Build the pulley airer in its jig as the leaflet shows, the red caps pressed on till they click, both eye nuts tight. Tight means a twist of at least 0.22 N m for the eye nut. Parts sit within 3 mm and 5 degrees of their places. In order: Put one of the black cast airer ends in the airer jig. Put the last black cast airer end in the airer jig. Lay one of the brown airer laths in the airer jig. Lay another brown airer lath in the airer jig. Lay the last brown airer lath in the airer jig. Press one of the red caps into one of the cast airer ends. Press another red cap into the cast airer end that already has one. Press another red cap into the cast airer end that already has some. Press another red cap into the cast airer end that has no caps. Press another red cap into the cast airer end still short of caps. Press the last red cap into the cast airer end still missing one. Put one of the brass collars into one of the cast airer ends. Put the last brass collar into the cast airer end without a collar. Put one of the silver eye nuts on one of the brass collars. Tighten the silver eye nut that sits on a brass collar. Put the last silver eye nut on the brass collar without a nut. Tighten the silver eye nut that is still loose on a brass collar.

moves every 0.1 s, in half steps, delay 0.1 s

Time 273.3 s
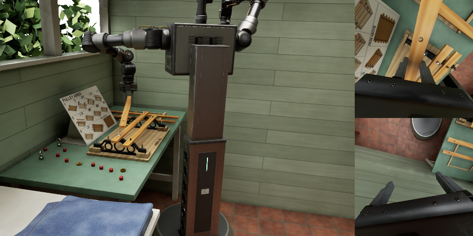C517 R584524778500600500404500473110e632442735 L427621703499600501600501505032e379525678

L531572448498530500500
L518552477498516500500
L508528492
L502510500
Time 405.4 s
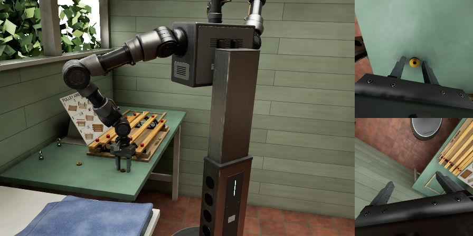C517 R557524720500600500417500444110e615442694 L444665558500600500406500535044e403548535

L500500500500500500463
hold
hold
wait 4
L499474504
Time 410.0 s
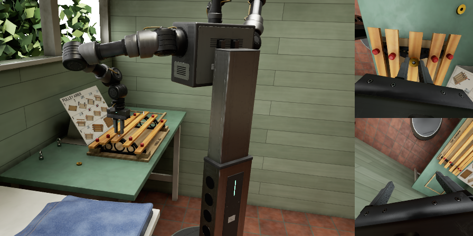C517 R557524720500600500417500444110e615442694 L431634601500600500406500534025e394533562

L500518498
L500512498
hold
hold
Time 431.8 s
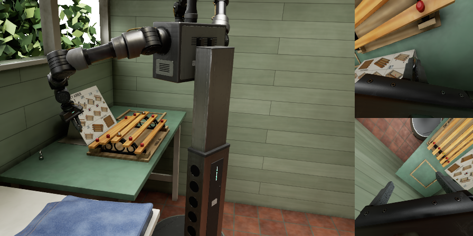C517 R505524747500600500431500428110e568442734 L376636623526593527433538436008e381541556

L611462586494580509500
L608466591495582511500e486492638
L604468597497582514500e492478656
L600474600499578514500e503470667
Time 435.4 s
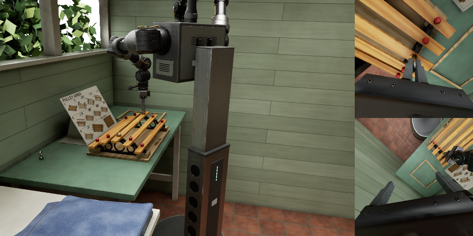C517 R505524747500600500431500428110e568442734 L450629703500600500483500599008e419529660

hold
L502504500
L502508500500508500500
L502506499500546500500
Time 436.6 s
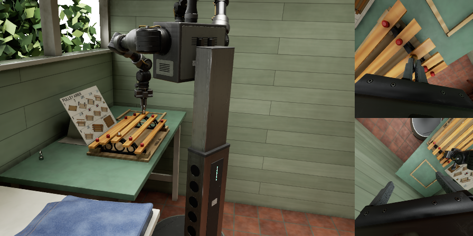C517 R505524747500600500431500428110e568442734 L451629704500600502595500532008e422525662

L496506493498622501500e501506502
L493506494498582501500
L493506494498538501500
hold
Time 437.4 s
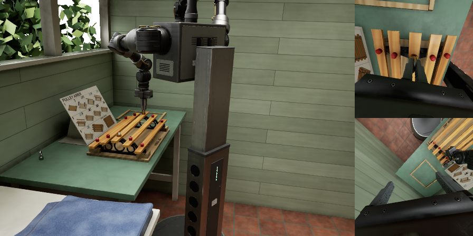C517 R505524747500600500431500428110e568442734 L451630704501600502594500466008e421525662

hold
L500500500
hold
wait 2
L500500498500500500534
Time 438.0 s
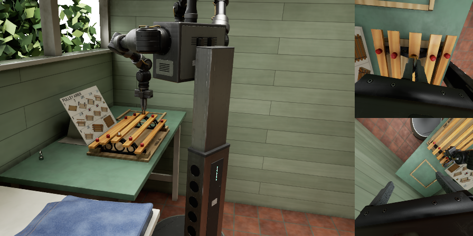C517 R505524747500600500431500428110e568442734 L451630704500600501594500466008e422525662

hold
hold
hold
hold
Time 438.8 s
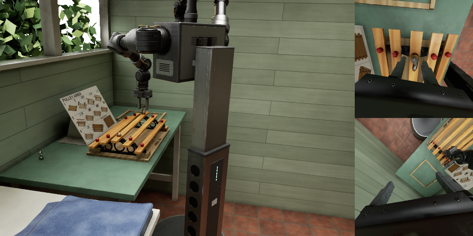C517 R505524747500600500431500428110e568442734 L449629703500600501594500466042e420524661

L461498481500466500500
L463500493500460500500
L467502511500460500500
L478502525500460500500
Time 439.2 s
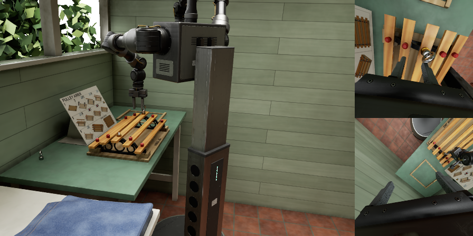C517 R505524747500600500431500428110e568442734 L442628699500600500599500484042e414524657

L492502535500460500500
L503502538500460500500
L517500531500460500500
L528500521500460500500
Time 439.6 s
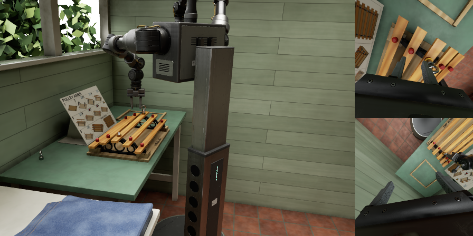C517 R505524747500600500431500428110e568442734 L439628704500600500599500511042e416527658

L540500505502460500500
L548498487500462498500
L544498469500462500500
L540500454499462498500
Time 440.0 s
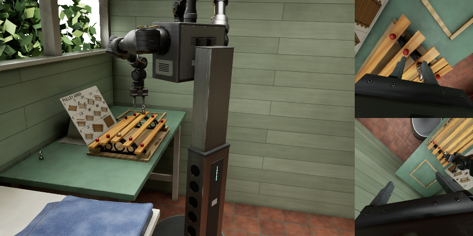C517 R504525747500600500431500428110e568442734 L444628707499600501593500537042e419529659

L528500443498460500500
L510500441500460500500
L496500450500462500500
L483502461498462500500
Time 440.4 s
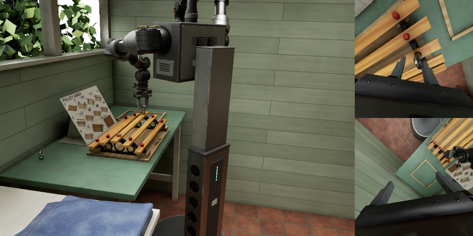C517 R505524747500600500431500428110e568442734 L450628698500600501580500560043e415532656

L472502479498462500500
L459502492498460501500
L463502510500460500500
L466500521500458500500
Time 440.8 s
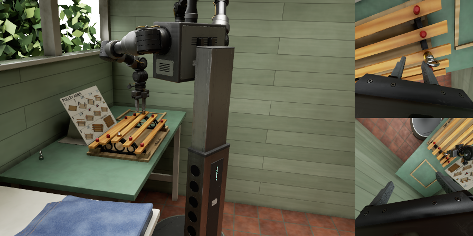C517 R505525747500600500431500428110e568442734 L446628694500600500563500578043e410534652

L481500528500460500500
L498500533500460500500
L517500531500460500500e526502521
L534500522500460500500e529498523
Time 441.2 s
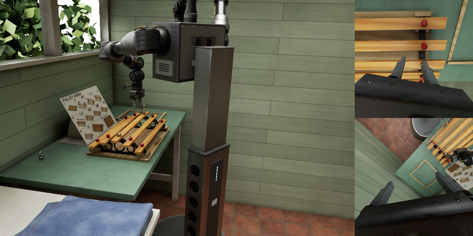C517 R505524747500600500431500428110e568442734 L441629698500600500539500592042e411536652

L545498511500460500500e529496523
L551498500500462500500e524496518
L552500488500462500500e521500515
L548502481500460500500e516498512
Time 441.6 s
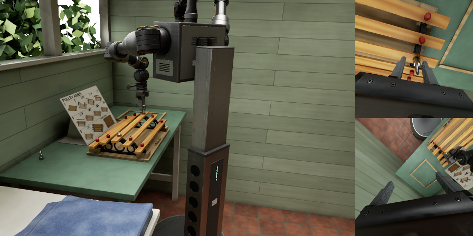C517 R505524747500600500431500428110e568442734 L449628701500600500514500599042e416535657

L536502471500460500500e503500503
L522500468500460500500e495500497
L502500466500460500500e484494490
L486500466498460500500e475490484
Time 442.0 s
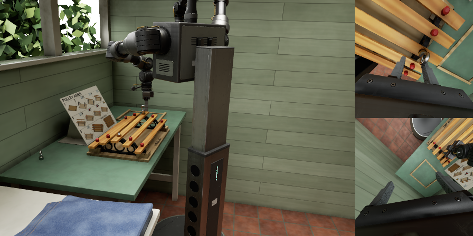C517 R505525747500600500431500428110e568442734 L456629697500600501487499599043e417535657

L471500475498460500500
L462500487500460500500
L459500500500460500500
L468502515500460500500
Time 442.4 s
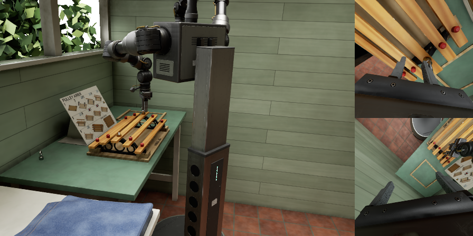C517 R505524747500600500431500428110e568442734 L453629693500600500462500592042e413535654

L483502529498460500500
L499500539500460500500
L518500543500460500500
L532500547500460500500
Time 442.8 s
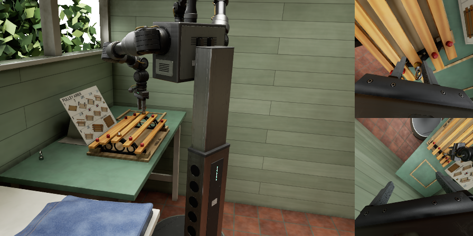C517 R505524747500600500431500428110e568442734 L448629697500600500439500579042e413536654

L546500542500462498500
L554498531502462499500e544502529
L552496516502462500500e534492522
L541496500502462500500e518490512
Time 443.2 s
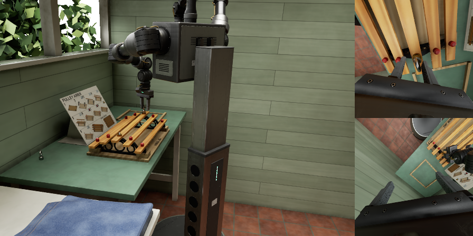C517 R504524747500600500431500428110e567442734 L455629704500600500420500560043e421538659

L527498480500462500500e503498503
L516498467500460498500e489496495
L501500463500460498500e478498489
L488500462500460500500e471496483
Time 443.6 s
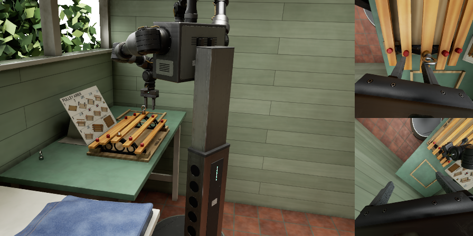C517 R505525747500600500431500428110e568442734 L461629702500600500407500538043e423536661

L478502470498460500500e473490485
L469502482498460500500e475488486
L467500502500460500500
L462500520500460500500
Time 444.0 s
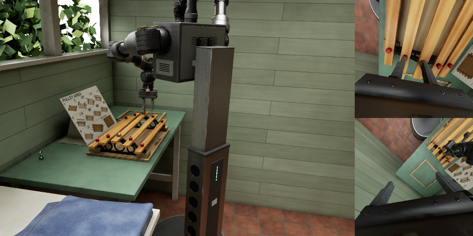C517 R505524747500600500431500428110e568442734 L458629697501600501401500512041e418535658

L468502538500460500500
L476502550500460500500
L489502555500460500500
L502500554500460500500
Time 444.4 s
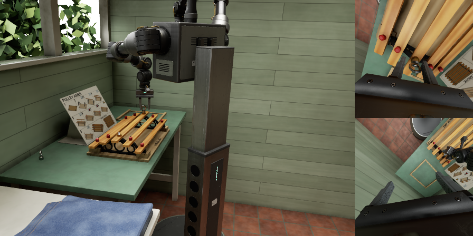C517 R505524747500600500431500428110e568442734 L452629703500600500401500486042e419536658

L502502527500470500500
L488508489
L482512465
L486512464
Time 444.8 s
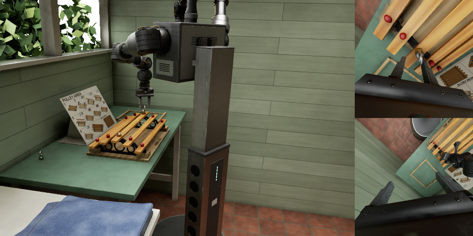C517 R505525747500600500431500428110e568442734 L452630708500600500406500466042e423537660

L497508477
hold
hold
hold
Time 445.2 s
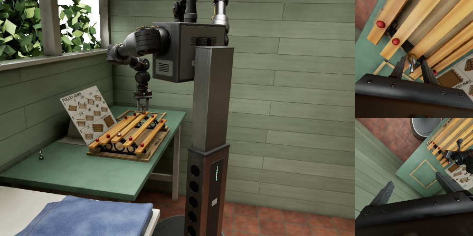C517 R505524747500600500431500428110e568442734 L450631703500600501406501466042e419539657

hold
L499500498500500500460
L499500498500500500460
L499500498500500500460
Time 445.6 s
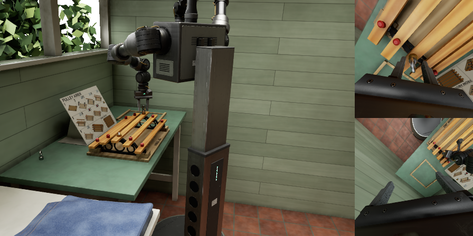C517 R505524747500600500431500428110e568442734 L450631704500600500406500466042e419539657

L500500500500500500472
hold
hold
L494504499500508502500
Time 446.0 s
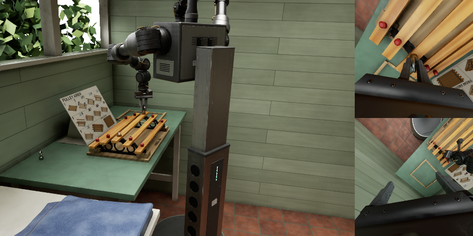C517 R506524747500600500431500428110e568442734 L451631704501600501406501466017e418539657

L494506499500544502500e504486507
L494506499500582502500
L494506499500608502500
L495506497500614502500e507468512
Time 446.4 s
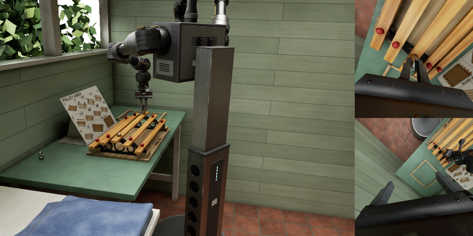C517 R505524747500600500431500428110e568442734 L451631704501600500400501490017e419536658

L495506497500614502500
L493506496501612502500
L492506498501612502500
L492504498500608502500e513468513
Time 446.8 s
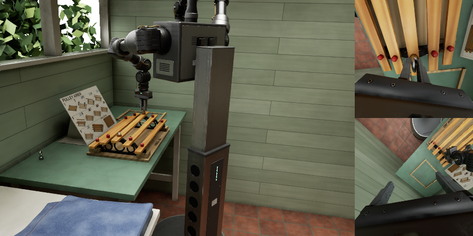C517 R505524747500600500431500428110e568442734 L451631704501600500420501560016e420530660

L492506498500590502500e512478511
L492506498500570502500e505492503
L494506499500558502500e502504500
L494506499500554502500
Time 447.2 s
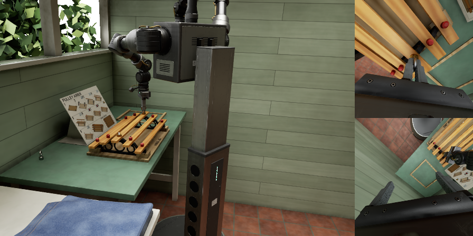C517 R505524747500600500431500428110e568442734 L451631703501600500469500595008e422526662

L494506499500554502500e502504500
L494506499500554502500
L494508499500552502500
L494508499500554502500e500506498
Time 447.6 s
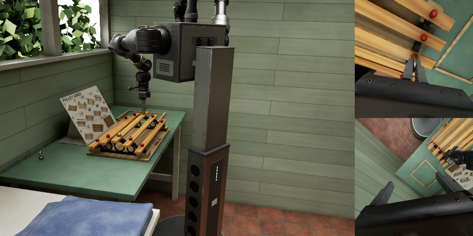C517 R505524747500600500431500428110e568442734 L451631704501600500503500600008e422526662

L494508499500552502500e497514495
L494506499500554502500e497506495
L494506499500554500500
L494506499500554500500e500504500
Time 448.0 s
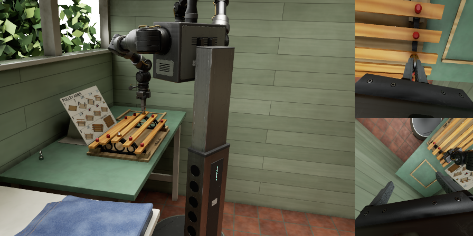C517 R505524747500600500431500428110e568442734 L451631704501600500537500593008e422527662

L495506497500552502500
L495506497500554502500
L495506497502554500500e498502500
L494506499500554500500e495508495
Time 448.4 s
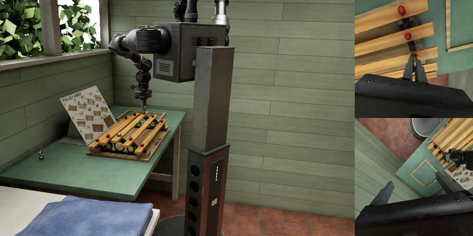C517 R505524747500600500431500428110e568442734 L451631704500600500567500575008e422526662

L494506499500554502500
L494506499500554502500e500504498
L493506496500554500500
L492506498500554500500
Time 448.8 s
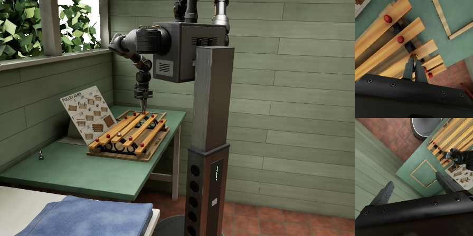C517 R505524747500600500431500428110e568442734 L451631704500600500588500547008e422526662

L492506498500554502500e502502500
L494506499500552502500e497512495
L494506499500552502500
L494506499500554500500
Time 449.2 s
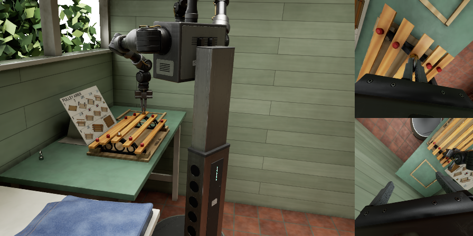C517 R505524747500600500431500428110e568442734 L451631703500600500599500514008e422526662

L492506498500554500500e497504497
L492506498500554500500e497504497
L492506498500554502500e499504498
L492506498500554500500e500500500
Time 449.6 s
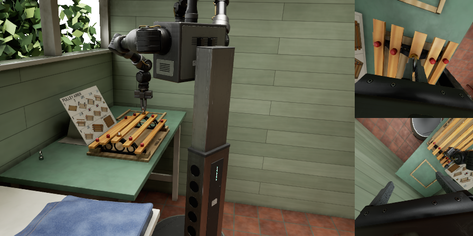C517 R505524747500600500431500428110e568442734 L451631703500600500598500480008e422526662

L492506498500552500500e497506497
L492506498500552500500e497502497
L490506498500554500500e500504502
L492506498500554500500e497506497
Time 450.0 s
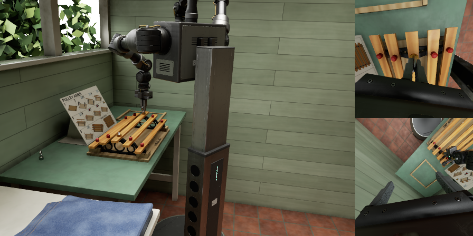C517 R505524747500600500431500428110e568442734 L451631703500600500585500447008e422526662

L492506500500552500500e497508497
L492506500500552500500
L492506500500554500500e500502500
L490506500500554500500e497504497
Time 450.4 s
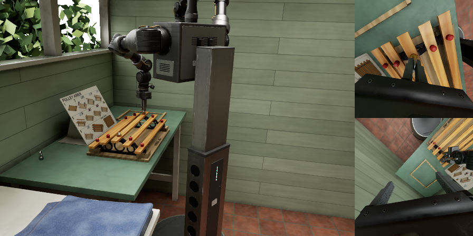C517 R505524747500600500431500428110e568442734 L451631703500600500562500421008e422526662

L490506500500554500500
L490506500500552500500e498504500
L490506500500552500500e497504497
L492506500500548500500e497506497
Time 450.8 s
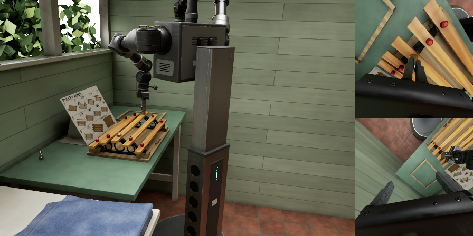C517 R506524747500600500431500428110e568442734 L451631703500600501531501405008e422526662

L492506500500532500500
L492506500500514500500
hold
hold
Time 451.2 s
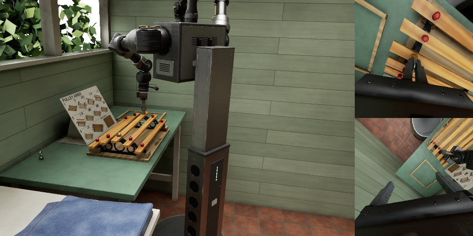C517 R505524747500600500431500428110e568442734 L451631703500600501509501400008e422526662

L498500501
hold
hold
hold
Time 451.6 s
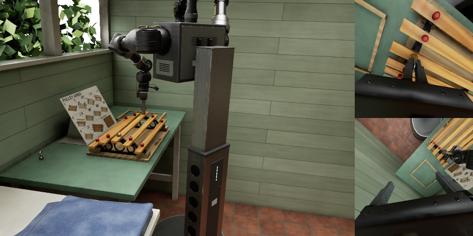C517 R505524747500600500431500428110e568442734 L451631703500600500509500400008e422526662

L500500500
hold
hold
hold
L500500500500500500540
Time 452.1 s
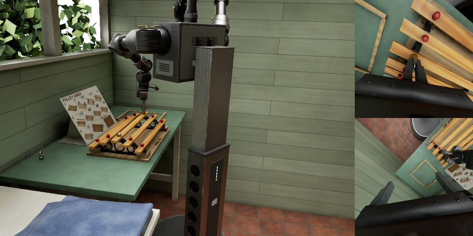C517 R505524747500600500431500428110e568442734 L451631703500600500509500400008e422526662

hold
hold
hold
hold
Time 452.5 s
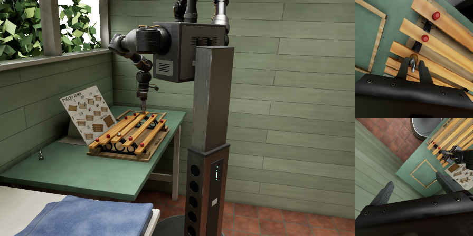C517 R505524747500600500431500428110e568442734 L451631703500600500509500400033e422526662

hold
hold
L498502500500470500500
L494504499500430500500
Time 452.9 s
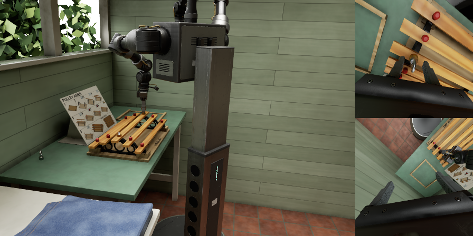C517 R505524747500600500431500428110e568442734 L451631703500600500510500400048e422526662

L492504498500396500500
L494502499500388500500
L498502500500386500500
L500502500500386500500
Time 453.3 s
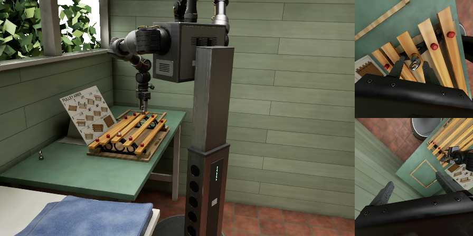C517 R505524747500600500431500428110e568442734 L450631703500600500568500427048e420531660

L500500500500386500500
L502500500500386500500
L502500499500386500500e498524491
L500500498500386500500e497508495
